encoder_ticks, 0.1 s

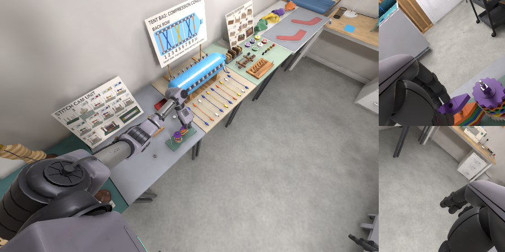R joints -8 58 125 41 -69 32, 455 -425 329, 0 0 -100, 100 0 0, 96, tips 15 -12 123, 26 105 124, 5 106 125, -16 106 122, -40 102 103. L joints 27 23 64 56 -100 -99, 483 366 123, -1 0 -100, 6 100 0, 13, tips 15 -32 124, 22 -61 125, 5 -60 125, -12 -42 56, -28 -40 51. Torso joints 802. Base. Head 45 62. Camera 205 45 916, 33 33 -88, 71 -71 0
1960,2713,3470,2509,1267,2408,96,15,-12,123,26,105,124,5,106,125,-16,106,122,-40,102,103,2351,2305,2771,2689,914,920,13,15,-32,124,22,-61,125,5,-60,125,-12,-42,56,-28,-40,51,802,0,0,2048,2561,2754

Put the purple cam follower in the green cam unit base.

1959,2714,3470,2510,1268,2409,96,15,-12,123,26,105,124,5,106,125,-16,106,122,-40,102,103,2353,2306,2757,2697,924,920,0,16,-44,121,21,-54,124,5,-55,123,-12,-43,56,-27,-40,51,802,0,0,2048,2562,2752
